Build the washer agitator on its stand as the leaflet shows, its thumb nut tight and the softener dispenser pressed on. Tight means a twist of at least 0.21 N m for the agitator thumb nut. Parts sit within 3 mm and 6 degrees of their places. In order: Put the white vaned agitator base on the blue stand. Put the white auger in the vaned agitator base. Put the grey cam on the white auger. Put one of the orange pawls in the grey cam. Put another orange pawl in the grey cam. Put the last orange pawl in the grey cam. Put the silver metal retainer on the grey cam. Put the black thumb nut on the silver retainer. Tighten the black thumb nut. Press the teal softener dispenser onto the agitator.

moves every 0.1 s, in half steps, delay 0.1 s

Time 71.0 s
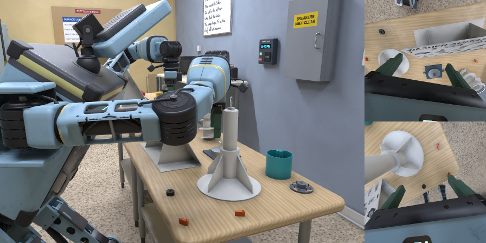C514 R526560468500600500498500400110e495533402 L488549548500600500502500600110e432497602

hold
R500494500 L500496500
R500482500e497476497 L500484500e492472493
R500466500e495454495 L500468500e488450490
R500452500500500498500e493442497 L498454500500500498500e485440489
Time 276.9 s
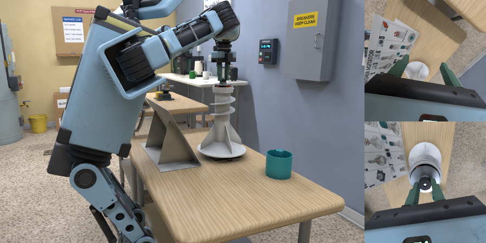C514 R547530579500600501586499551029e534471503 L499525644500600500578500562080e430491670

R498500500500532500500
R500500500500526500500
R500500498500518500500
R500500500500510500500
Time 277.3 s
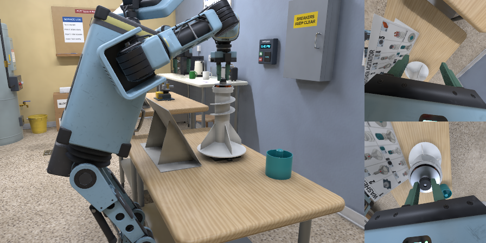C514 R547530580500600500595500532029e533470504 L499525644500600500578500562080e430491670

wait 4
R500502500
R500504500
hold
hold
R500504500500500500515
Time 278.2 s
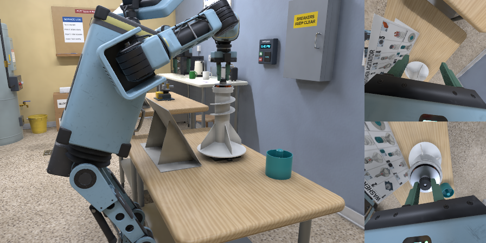C514 R547530580500600500596500527029e533470504 L499525644500600500578500562080e430491670

R500504500500500500507
hold
hold
R500498500500492500500
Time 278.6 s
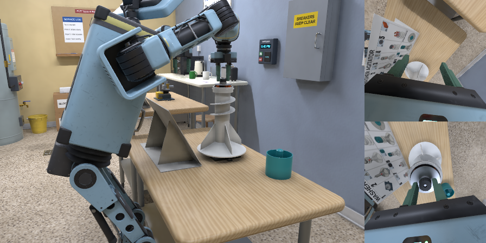C514 R547531580500600500596500527036e533470504 L499525644500600500578500562080e430491670

R500498500500476500500
R500500500500454500500
R500502500500434500500
R500500500500422500500
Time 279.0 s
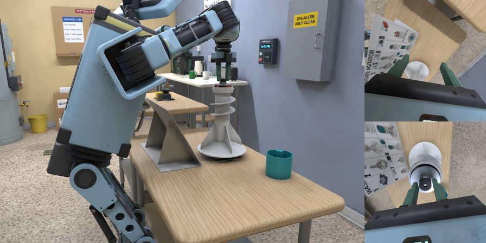C514 R547530580500600500586500550036e533471504 L499525644500600500578500562080e430491670

R500500500500420500500
R500500500500418500500
R500500500500420500500
R500500500500428500500
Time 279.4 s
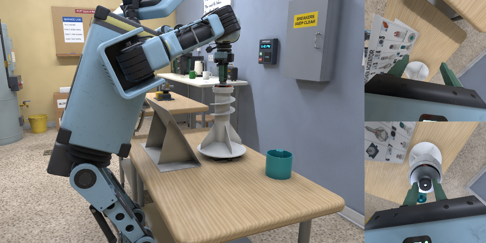C514 R547530580500600500542500591036e535474503 L499525644500600500578500562080e430491670

R500500500500444500500
R500500500500464500500
hold
R500500500
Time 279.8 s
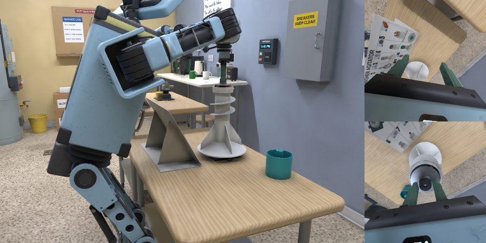C514 R547530580500600500507500600036e536476503 L499525644500600500578500562080e430491670

R500500500500500500500
hold
R500500500
R500500500500500500464
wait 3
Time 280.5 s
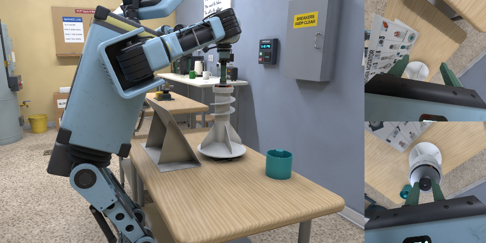C514 R547530580500600500507500600029e536476503 L499525644500600500578500562080e430491670

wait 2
R500500500500504500500
R500498500500510500500
R500498500500516500500
R500498500500520500500
R500500500500520500500
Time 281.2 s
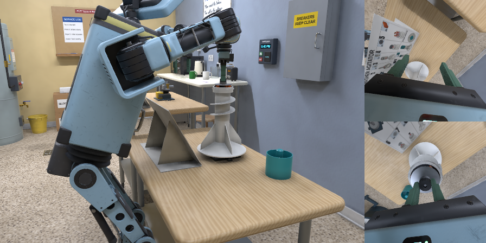C514 R547530580500600500512500599029e536476503 L499525644500600500578500562080e430491670

R502500500500520500500
R502500500500518500500
R500500500500512500500
R500500500500506500500
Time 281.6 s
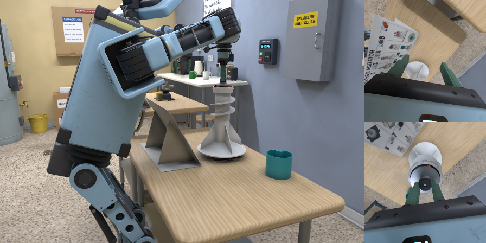C514 R547530580500600500525500597028e536476503 L499525644500600500578500562080e430491670

hold
hold
R500500500500506500500
R500500500500512500500
R500500500500516500500
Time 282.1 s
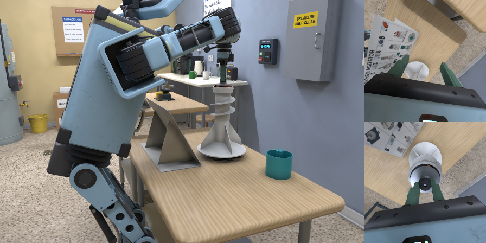C514 R547530580500600500528500596028e536475503 L499525644500600500578500562080e430491670

R500500500500520500500
R500500500500520500500
R500500500500520500500
R500500500500518500500
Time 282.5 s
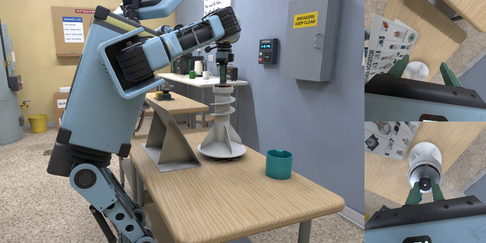C514 R547530580500600500538500592028e535475503 L499525644500600500578500562080e430491670

R500500500500514500500
R500500500500510500500
hold
hold
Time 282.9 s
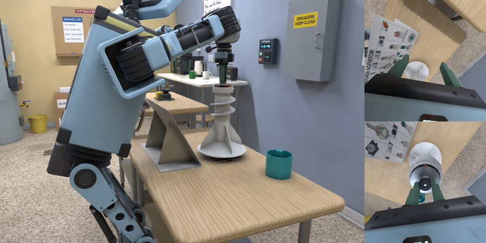C514 R547530580500600500545500589028e535475503 L499525644500600500578500562080e430491670

R500500500500504500514
hold
hold
hold
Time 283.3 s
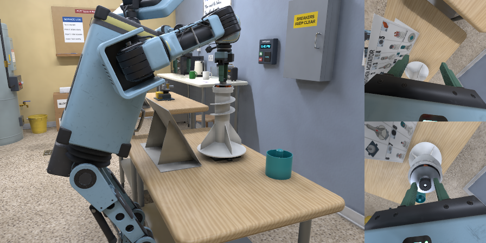C514 R547530580500600500547500588042e535475503 L499525644500600500578500562080e430491670

hold
hold
R500492498
R502482498
R502468498
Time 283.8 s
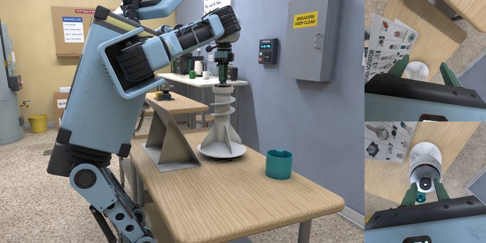C514 R547529579500600500547500588042e535474503 L499525644500600500578500562080e430491670

R503458495
R518460478500498500500
R535474455500496500500
R548492440500494500500e515490449
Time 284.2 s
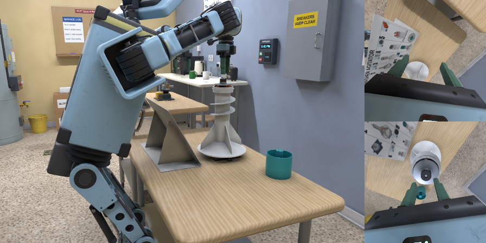C514 R550521576500600500546500589042e534471502 L499525645500600500578500562080e430491670

R555506435500494500500
R554512431500494500500
R553514427500494500500
R553520427498494500500
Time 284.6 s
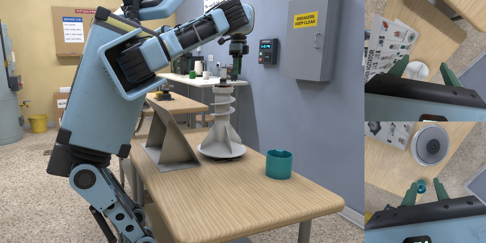C514 R561522562500600501542499591042e539471489 L499524644500600500578500562080e430492670

R557526426498494500500
R556530430500492500500
R554536437500494500500
R550544440500496500500
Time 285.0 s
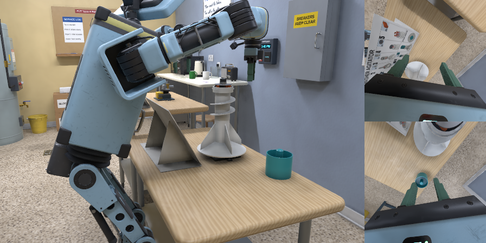C514 R573528546500600500538500593042e542475477 L499525644500600500578500562080e430491670

R549550444
R546558449
R545564453
R542570458
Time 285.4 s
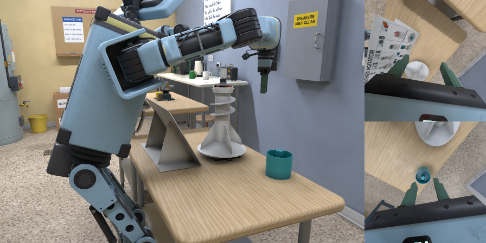C514 R583540534500600500536500593042e545481468 L499525644500600500578500562080e430491670

R540574460
R537576465
R532578470
R527580476e506534501
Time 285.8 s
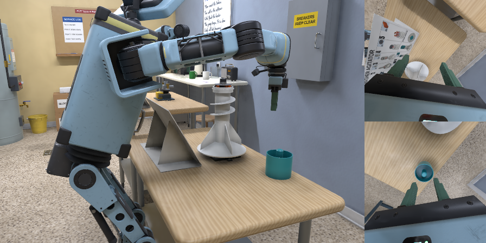C514 R592556526500600500536500593042e547490464 L499525644500600500578500562080e430491670

R524580480
R519576485
R514570489
R508564492
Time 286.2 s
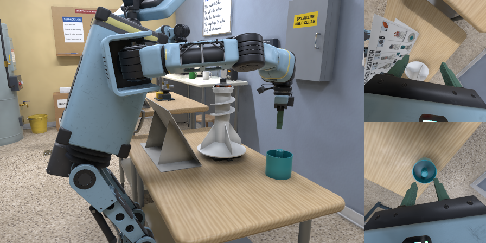C514 R597573522500600500537500593042e548499465 L499525644500600500578500562080e430492670

R507558494
R503550495
R501544496
R500536498
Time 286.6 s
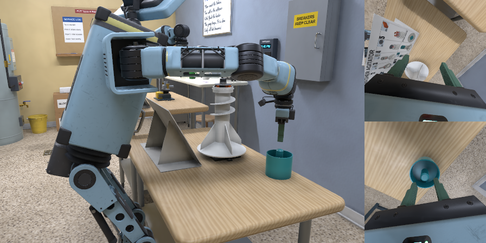C514 R598585521500600500536500593042e548506467 L499525644500600500578500562080e430492670

R500526500
R500518500
R500512500
hold
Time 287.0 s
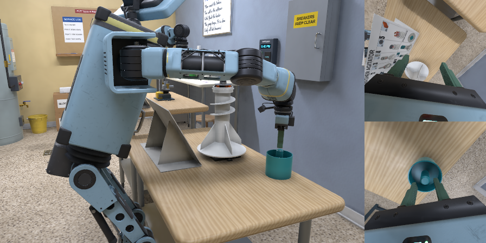C514 R598591521500600500537500593042e548509468 L499525644500600500578500562080e430492670

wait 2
R500502500
R500508500
R500514500
R500520500500500500503
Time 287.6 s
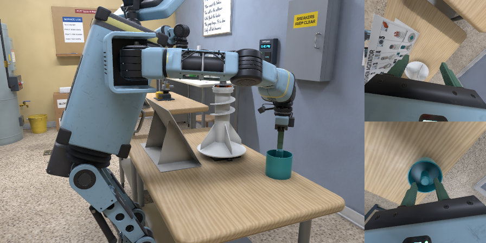C514 R598592521500600500537500593042e548510468 L499525644500600500578500562080e430492670

R500528498
R500532498500500500495
R500532500
R500534500
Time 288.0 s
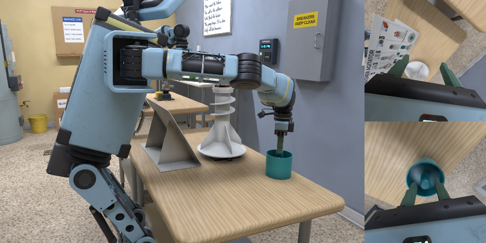C514 R598597520500600500536500593040e548513469 L499525644500600500578500562080e430492670

R500530500
R500526500
R502520500
R500518500500500500503
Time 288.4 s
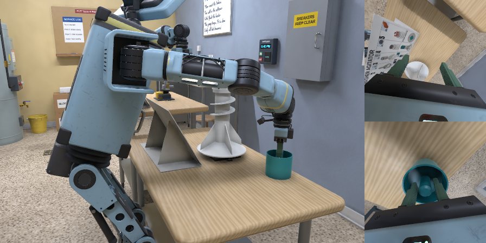C514 R598604520500600500536500593040e548518471 L499525644500600500578500562080e430492670

R500516498
R498512500500500500496
R500508500
R500506500
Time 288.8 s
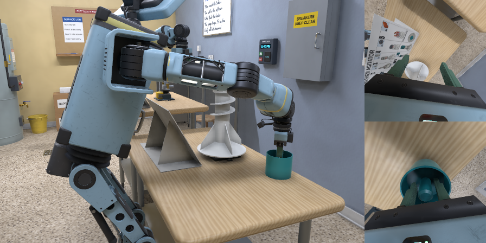C514 R598607520500600500536500593040e547520472 L499525644500600500578500562080e430492670

hold
hold
R500500500500500500461
hold
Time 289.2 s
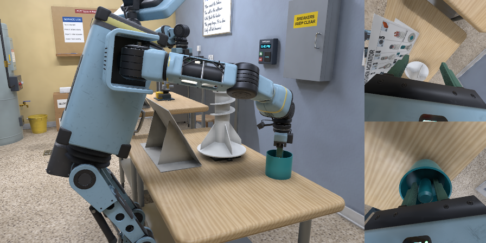C514 R598608520500600500536500593039e547520472 L499525644500600500578500562080e430492670

hold
hold
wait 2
R500494500
R500486500
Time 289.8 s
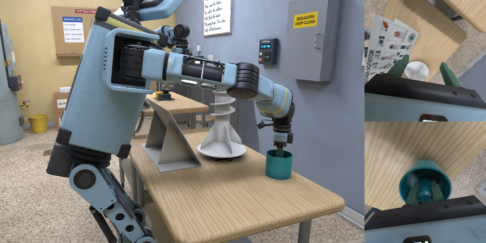C514 R598608520500600500536500593027e547520472 L499525644500600500578500562080e430492670

R500474500
R500464500
R500452500
R498442500
